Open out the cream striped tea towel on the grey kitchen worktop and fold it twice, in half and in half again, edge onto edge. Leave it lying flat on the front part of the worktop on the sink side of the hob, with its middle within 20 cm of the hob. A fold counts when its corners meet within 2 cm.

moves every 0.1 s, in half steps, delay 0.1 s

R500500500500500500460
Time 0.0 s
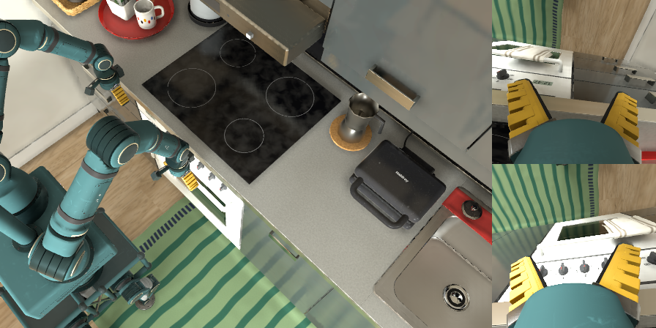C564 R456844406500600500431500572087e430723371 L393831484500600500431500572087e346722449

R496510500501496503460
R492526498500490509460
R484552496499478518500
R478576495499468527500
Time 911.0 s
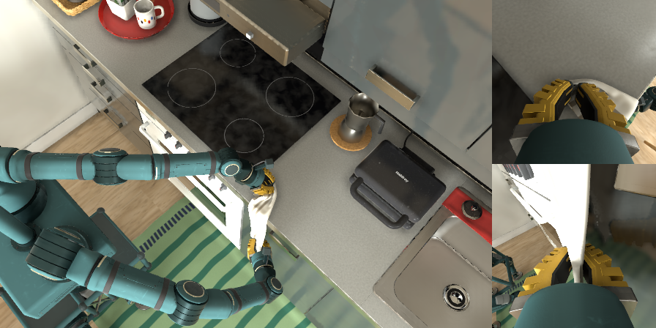C564 R522882357484536592598500517001e468809295 L530829390568573492489500401006e414779383

hold
hold
hold
hold
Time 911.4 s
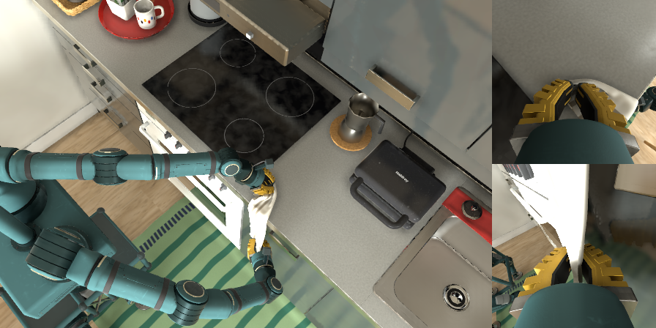C564 R522882357484536592598500517001e468809295 L530829390568573492489500401006e414779383

hold
hold
hold
hold
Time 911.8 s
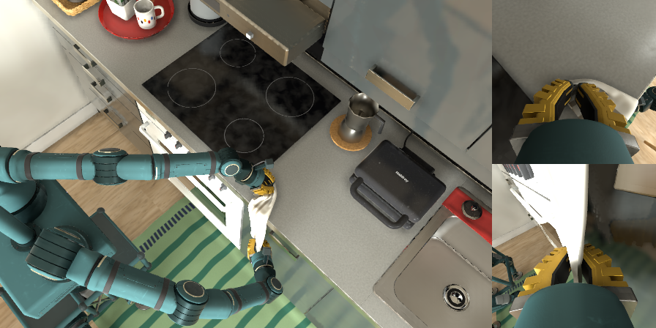C564 R522882357484536592598500517001e468809295 L530829390568573492489500401006e414779383

hold
hold
hold
hold
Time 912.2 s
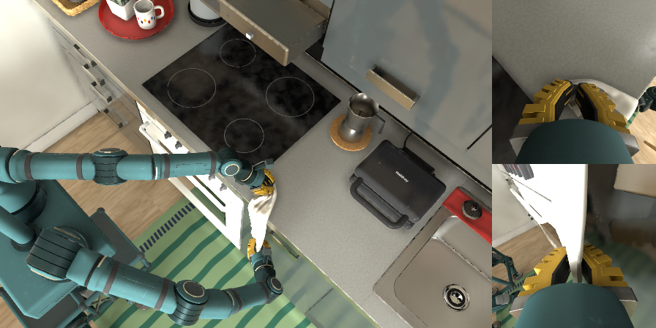C564 R522882357484536592599500517001e468809295 L530829390568573492489500401006e414779383

hold
hold
hold
hold
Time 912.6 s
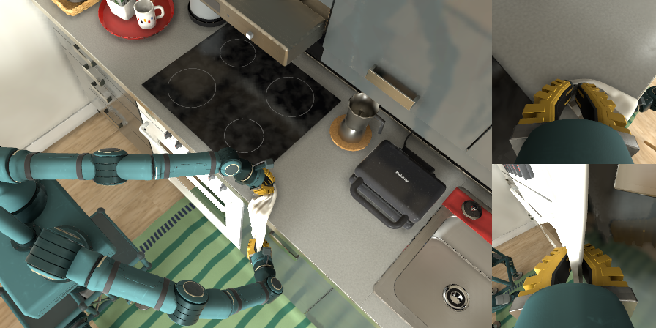C564 R522882357484536592599500517001e468809295 L530829390568573492489500401006e414779383

hold
hold
hold
hold
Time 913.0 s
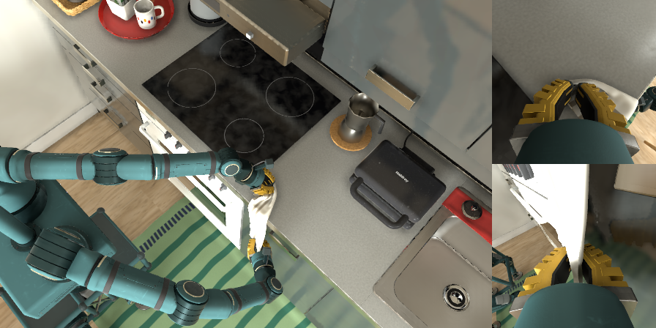C564 R522882357484536592599500517001e468809295 L530829390568573492489500401006e414779383

hold
hold
hold
hold
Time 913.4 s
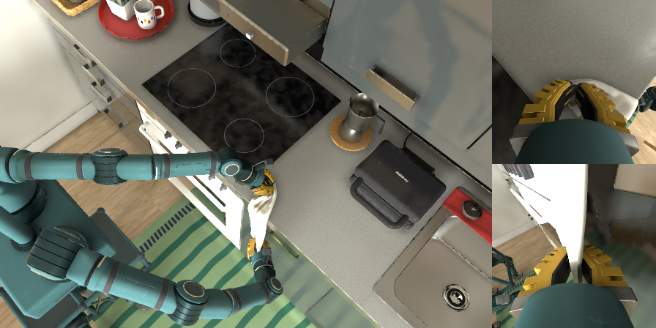C564 R522882357484536592599500517000e468809295 L530829390568573492489500401006e414779383

hold
hold
hold
hold
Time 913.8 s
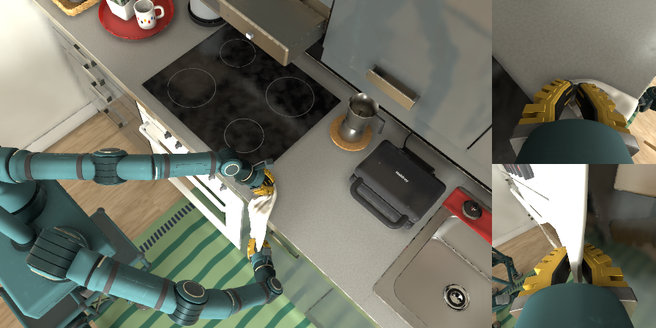C564 R522882357484536592599500517001e468809295 L530829390568573492489500401006e414779383

hold
hold
hold
hold
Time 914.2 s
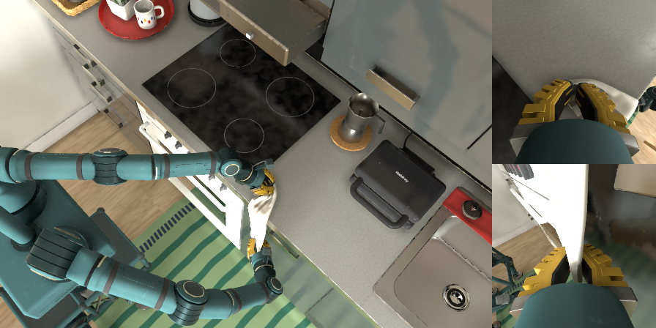C564 R522882357484536592599500517001e468809295 L530829390568573492489500401006e414779383

hold
hold
hold
hold
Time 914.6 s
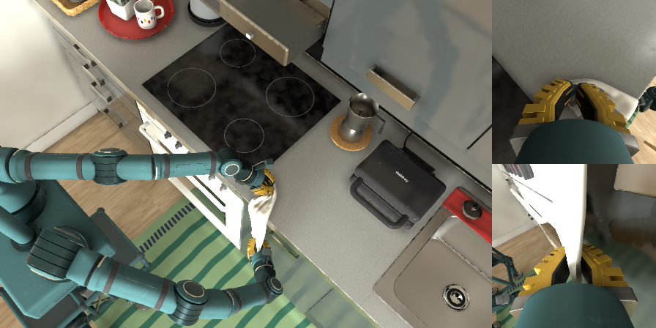C564 R522882357484536592599500517001e468809295 L530829390568573492489500401006e414779383

hold
hold
hold
hold
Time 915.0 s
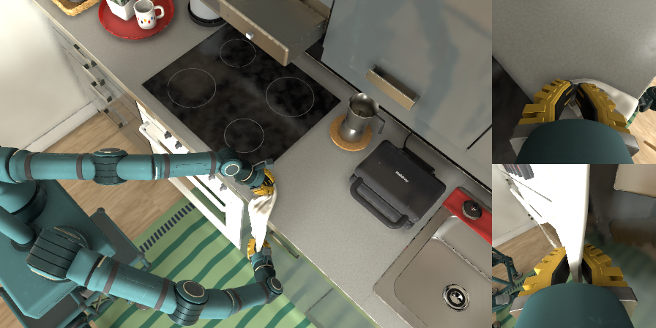C564 R522882357484536592599500517001e468809295 L530829390568573492489500401006e414779383

hold
hold
hold
hold
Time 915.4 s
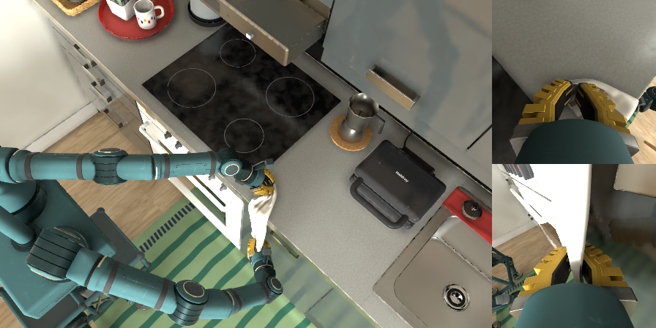C564 R522882357484536592598500517001e468809295 L530829390568573492489500401006e414779383

hold
hold
hold
hold
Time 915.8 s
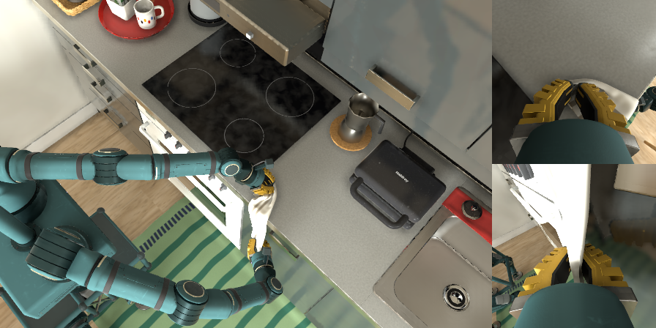C564 R522882357484536592598500517001e468809295 L530829390568573492489500401006e414779383

hold
hold
hold
hold
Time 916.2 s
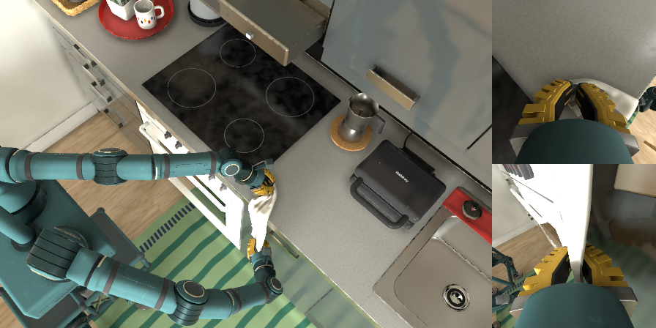C564 R522882357484536592598500517000e468809295 L530829390568573492489500401006e414779383

hold
R500500500500500500512
hold
hold
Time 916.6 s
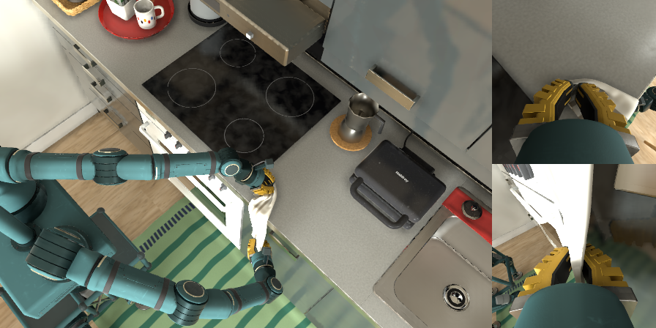C564 R521882357484536592598500517001e468809294 L530829390568573492489500401006e414779383

hold
hold
hold
hold
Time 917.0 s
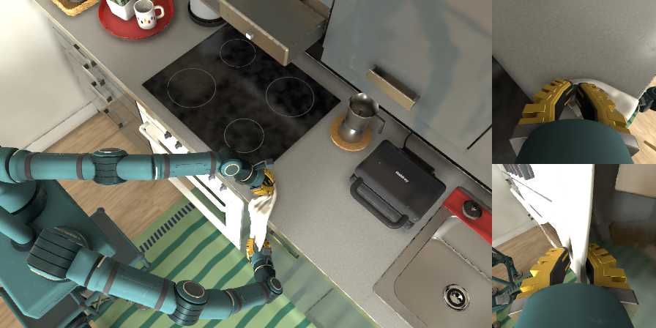C564 R521882357484536592598500517014e468809294 L530829390568573492489500401006e414779383

hold
hold
hold
hold
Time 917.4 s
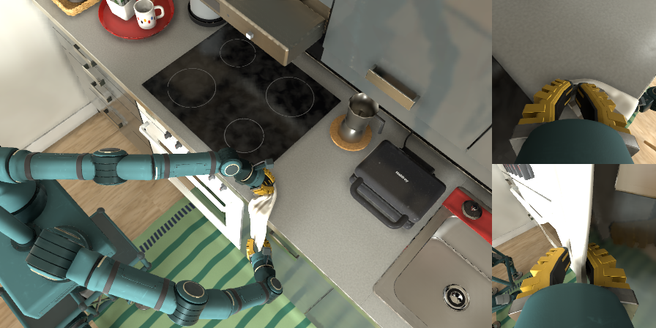C564 R521882357484536592598500517014e468809294 L530829390568573492489500401006e414779383

R502502501500500500486
hold
hold
hold
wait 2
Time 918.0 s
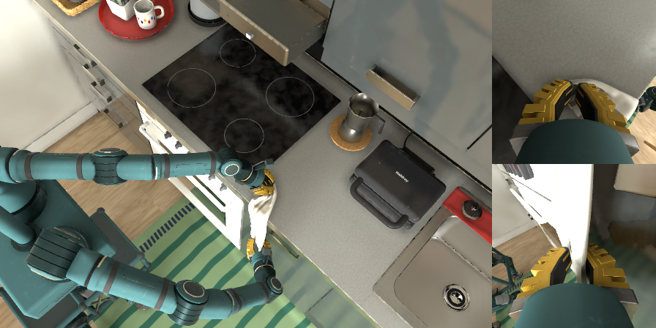C564 R522882357484536592598500517003e468809295 L530829390568573492489500401006e414779383

hold
hold
hold
hold
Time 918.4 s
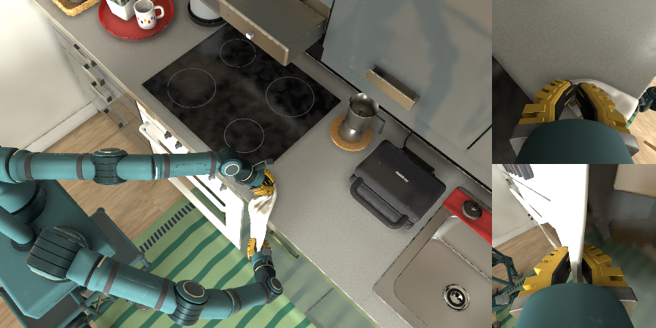C564 R522882357484536592599500517000e468809295 L530829390568573492489500401006e414779383

hold
hold
hold
hold
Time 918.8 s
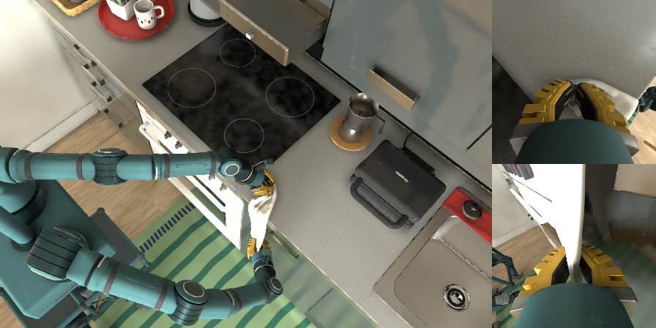C564 R522882357484536592599500517000e468809295 L530829390568573492489500401006e414779383

hold
hold
hold
hold
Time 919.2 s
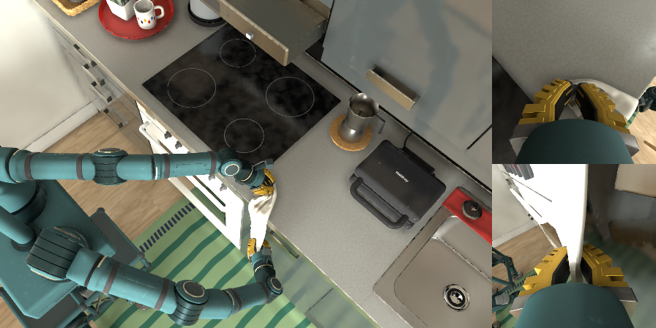C564 R522882357484536592599500517000e468809295 L530829390568573492489500401006e414779383

hold
hold
hold
hold
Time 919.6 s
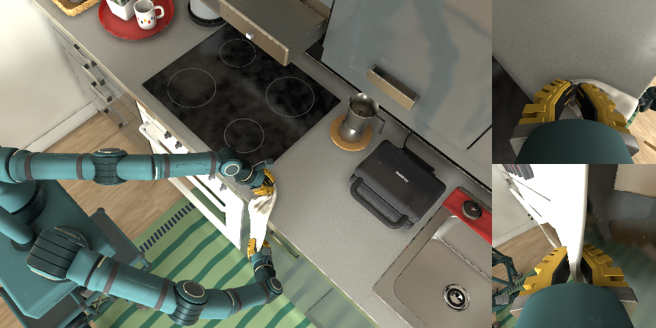C564 R522882357484536592599500517000e468809295 L530829390568573492489500401006e414779383

hold
hold
hold
hold
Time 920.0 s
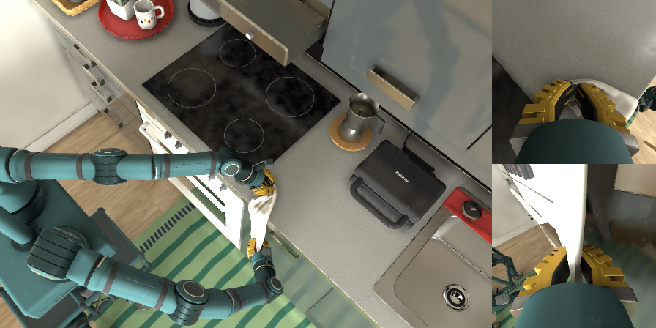C564 R522882357484536592598500517000e468809295 L530829390568573492489500401006e414779383

hold
hold
hold
hold
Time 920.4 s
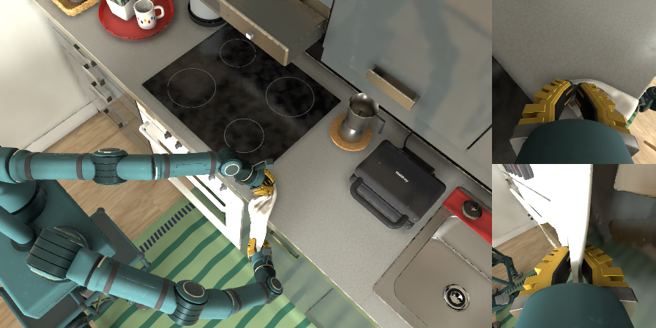C564 R522882357484536592599500517000e468809295 L530829390568573492489500401006e414779383

hold
hold
hold
hold
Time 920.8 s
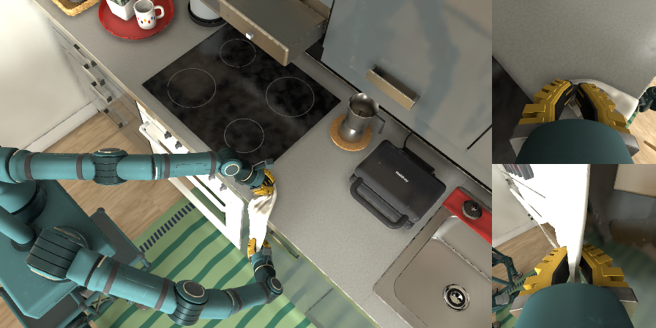C564 R522882357484536592599500517000e468809295 L530829390568573492489500401006e414779383

hold
hold
hold
hold
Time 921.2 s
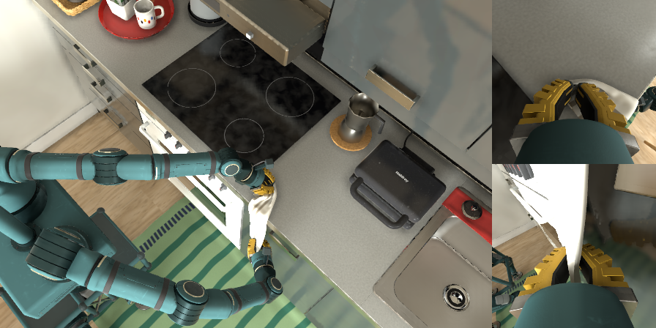C564 R522882357484536592599500517000e468809295 L530829390568573492489500401006e414779383

hold
hold
hold
hold
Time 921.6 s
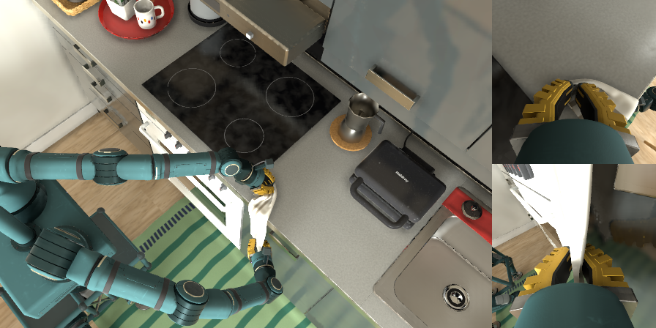C564 R522882357484536592599500517000e468809295 L530829390568573492489500401006e414779383

hold
hold
hold
hold
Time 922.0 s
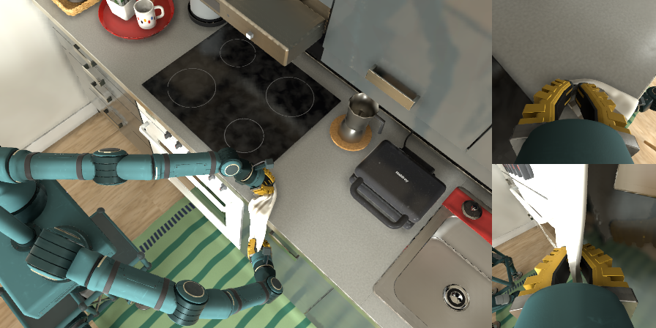C564 R522882357484536592599500517000e468809295 L530829390568573492489500401006e414779383

hold
hold
hold
hold
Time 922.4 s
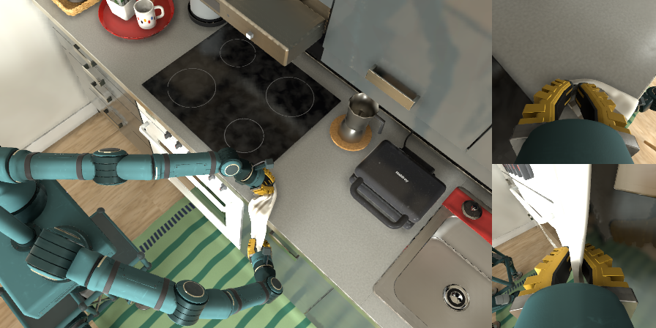C564 R522882357484536592599500517000e468809295 L530829390568573492489500401006e414779383

hold
hold
hold
hold
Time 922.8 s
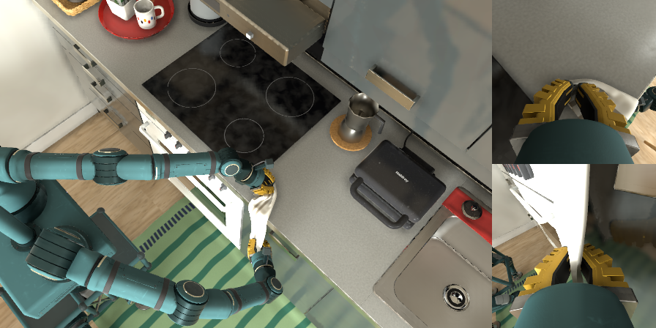C564 R522882357484536592599500517000e468809295 L530829390568573492489500401006e414779383

hold
hold
hold
hold
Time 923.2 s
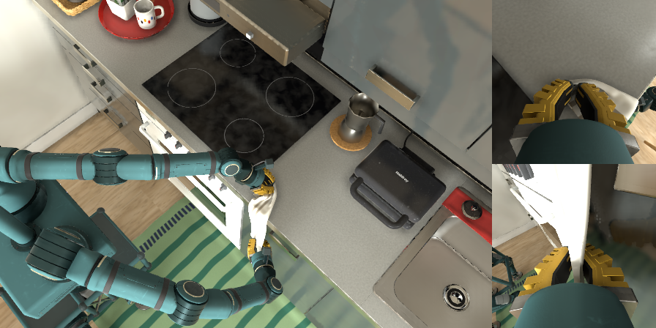C564 R522882357484536592598500517000e468809295 L530829390568573492489500401006e414779383

hold
hold
hold
hold
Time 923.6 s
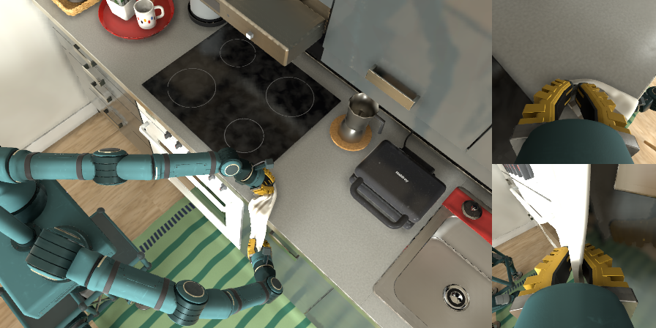C564 R522882357484536592598500517000e468809295 L530829390568573492489500401006e414779383

hold
hold
hold
hold
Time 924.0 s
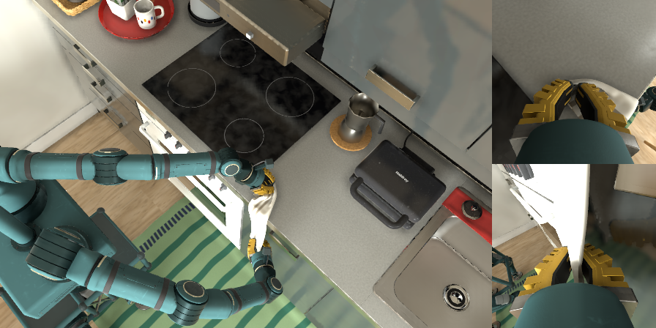C564 R522882357484536592599500517000e468809295 L530829390568573492489500401006e414779383

hold
hold
hold
hold
hold
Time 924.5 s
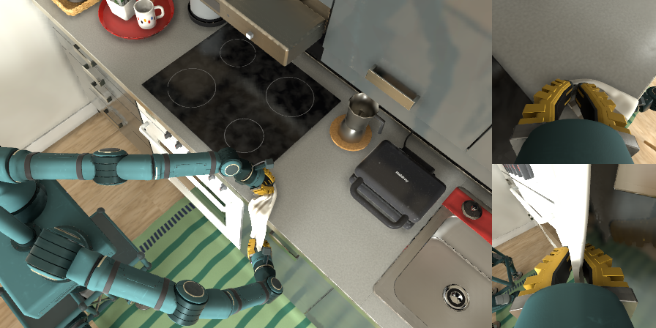C564 R522882357484536592598500517000e468809295 L530829390568573492489500401006e414779383

hold
hold
hold
hold
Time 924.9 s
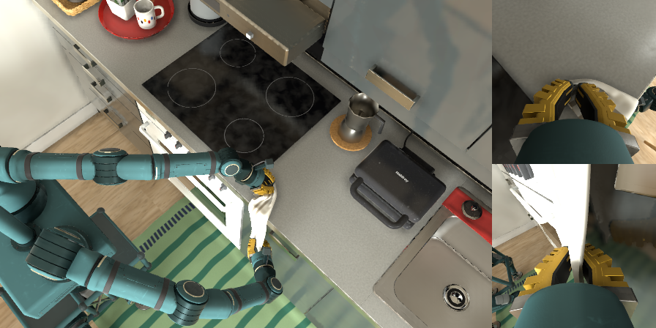C564 R522882357484536592598500517000e468809295 L530829390568573492489500401006e414779383

hold
hold
hold
hold
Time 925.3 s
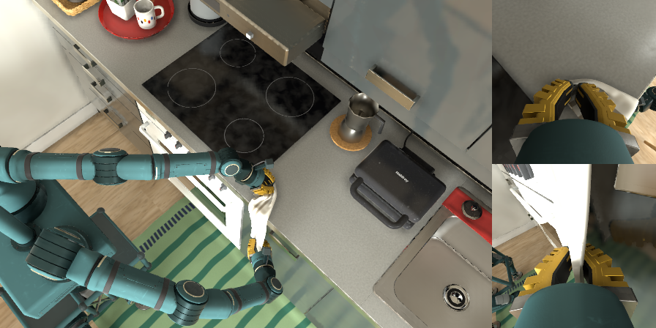C564 R522882357484536592598500517000e468809295 L530829390568573492489500401006e414779383

R500500500500500500510
hold
hold
hold
hold
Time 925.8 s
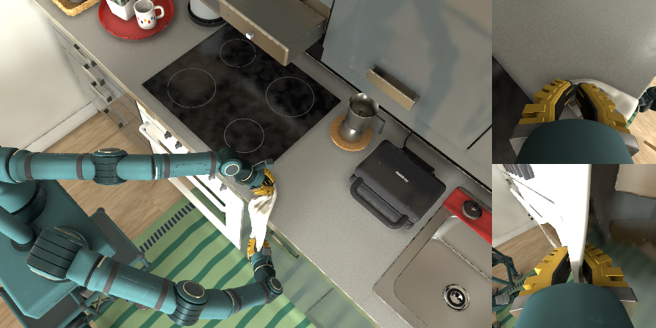C564 R521882357484536592598500517005e468809294 L530829390568573492489500401006e414779383

hold
hold
hold
hold
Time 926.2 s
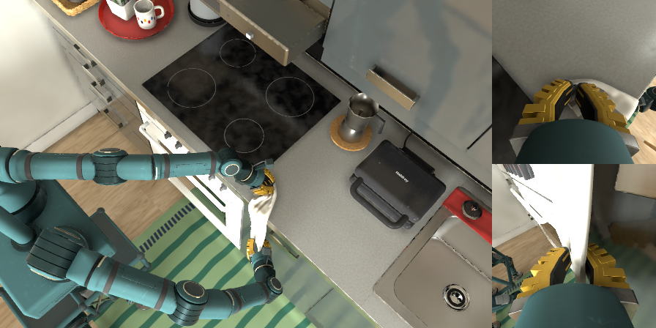C564 R521882357484536592598500517012e468809294 L530829390568573492489500401006e414779383

hold
hold
R500502500500500500494
hold
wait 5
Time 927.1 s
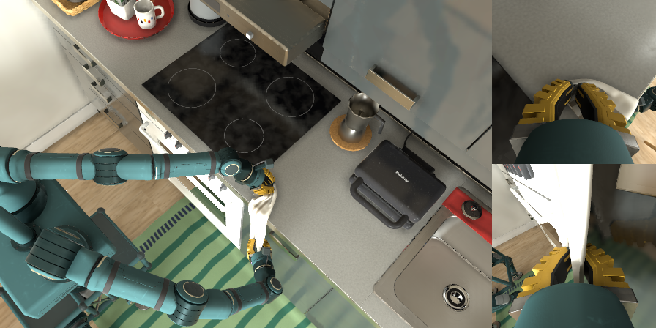C564 R521882357484536592598499517004e468809294 L530829390568573492489500401006e414779383

hold
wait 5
R497502496
R493502492
R488504489
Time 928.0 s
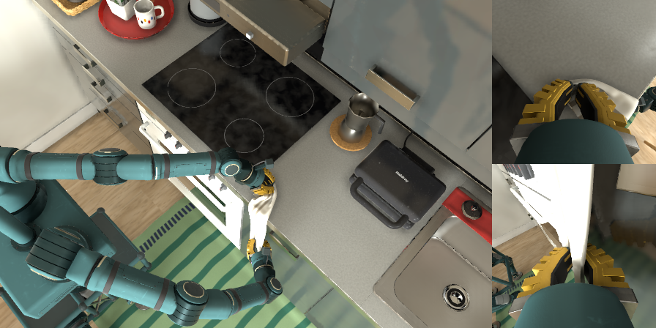C564 R521882357484536592598499517004e468809294 L530829390568573492489500401006e414779383

R484504487e489502474
R484504487e489504474
R484504487e487504473
R486504488e490502476
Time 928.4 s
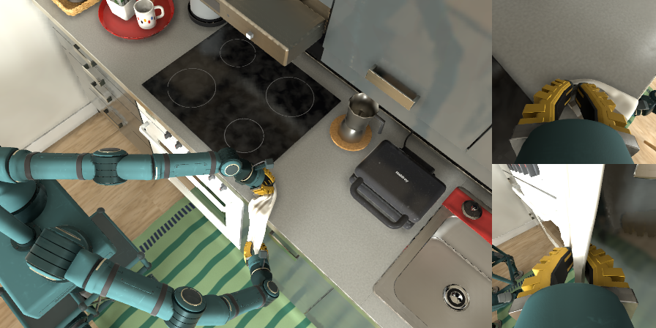C564 R518883355484536592599499517004e466809289 L530829390568573492489500401006e414779383

R488504489e490504481
R494502494
hold
hold
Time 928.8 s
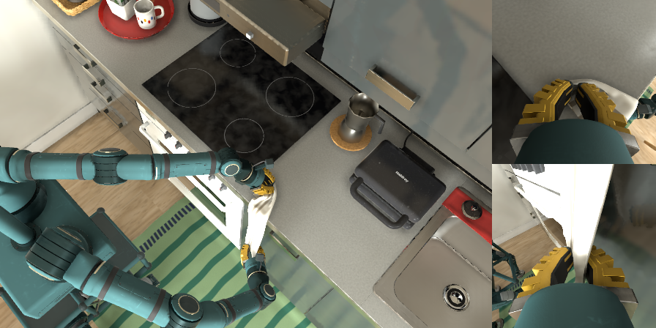C564 R516883353484536592599499517004e465809286 L530829390568573492489500401006e414779383

hold
hold
hold
hold
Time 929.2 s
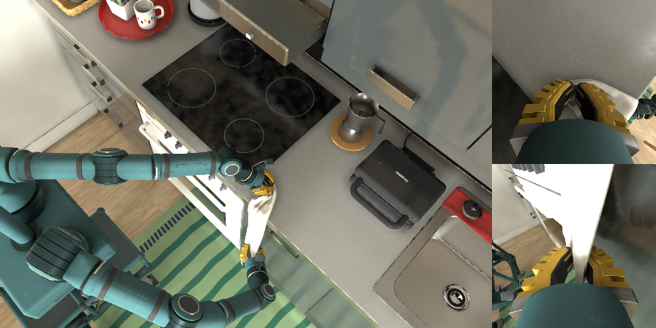C564 R516883353484536592598499517004e465809286 L530829390568573492489500401006e414779383

hold
hold
hold
R503496499498500508505
R503494499499500515500e502502505
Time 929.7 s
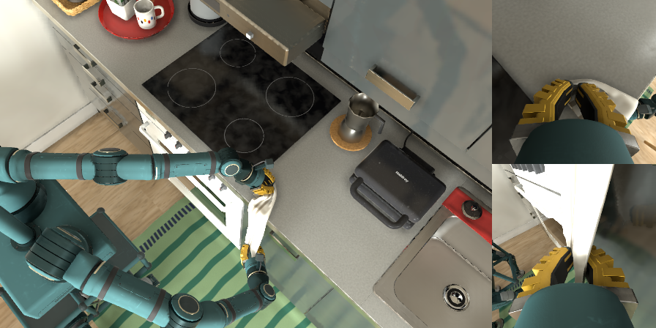C564 R516883353484536592599500517004e465809286 L530829390568573492489500401006e414779383

R503490499499498520500
R503492499497498523500
R504490500496498520500
R504492502495498518500
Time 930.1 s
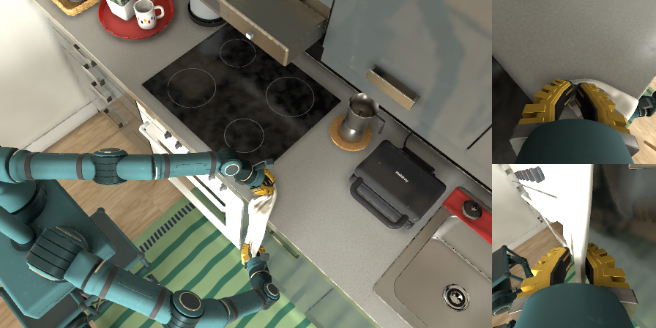C564 R516881352478535591597515518010e466809288 L530829390568573492489500401006e414779383

hold
R502498501500500504500
hold
hold
